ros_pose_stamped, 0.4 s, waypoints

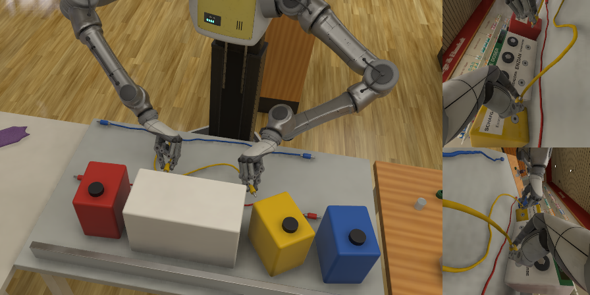R 674 20 79, 60 20 -78, -11 98 16, 4, tips 16 35 134, 18 62 136, 7 49 68, -11 47 60. L 653 289 77, 61 27 -74, -68 65 -33, 4, tips 16 -36 135, 17 -63 135, 7 -49 68, -12 -47 60. Base. Camera 1415 420 1076, -65 -20 -74, -34 94 5
right_pose: {position: {x: 0.6738, y: 0.0202, z: 0.0789}, orientation: {x: -0.028, y: 0.943, z: 0.096, w: 0.319}}
right_gripper: {position: 0.0042}
right_thumb: {thumb_x: 0.0160, thumb_y: 0.0350, thumb_z: 0.1342}
right_index: {index_x: 0.0176, index_y: 0.0619, index_z: 0.1357}
right_middle: {middle_x: 0.0070, middle_y: 0.0489, middle_z: 0.0677}
right_ring: {ring_x: -0.0110, ring_y: 0.0468, ring_z: 0.0600}
left_pose: {position: {x: 0.6531, y: 0.2891, z: 0.0770}, orientation: {x: -0.415, y: 0.837, z: -0.018, w: 0.357}}
left_gripper: {position: 0.0040}
left_thumb: {thumb_x: 0.0160, thumb_y: -0.0356, thumb_z: 0.1347}
left_index: {index_x: 0.0173, index_y: -0.0626, index_z: 0.1354}
left_middle: {middle_x: 0.0070, middle_y: -0.0489, middle_z: 0.0677}
left_ring: {ring_x: -0.0116, ring_y: -0.0472, ring_z: 0.0603}
base: {forward: 0.0000, left: 0.0000, turn_left: 0.000}

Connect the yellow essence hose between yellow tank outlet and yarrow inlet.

right_pose: {position: {x: 0.6851, y: 0.0344, z: 0.0770}, orientation: {x: -0.058, y: 0.941, z: 0.113, w: 0.314}}
right_gripper: {position: 0.0000}
right_thumb: {thumb_x: 0.0185, thumb_y: 0.0670, thumb_z: 0.1212}
right_index: {index_x: 0.0232, index_y: 0.0304, index_z: 0.1197}
right_middle: {middle_x: 0.0069, middle_y: 0.0487, middle_z: 0.0672}
right_ring: {ring_x: -0.0110, ring_y: 0.0468, ring_z: 0.0601}
left_pose: {position: {x: 0.6537, y: 0.2907, z: 0.0767}, orientation: {x: -0.401, y: 0.842, z: -0.031, w: 0.359}}
left_gripper: {position: 0.0000}
left_thumb: {thumb_x: 0.0165, thumb_y: -0.0571, thumb_z: 0.1272}
left_index: {index_x: 0.0207, index_y: -0.0421, index_z: 0.1269}
left_middle: {middle_x: 0.0070, middle_y: -0.0490, middle_z: 0.0667}
left_ring: {ring_x: -0.0118, ring_y: -0.0471, ring_z: 0.0596}
base: {forward: 0.0000, left: -0.0001, turn_left: 0.000}
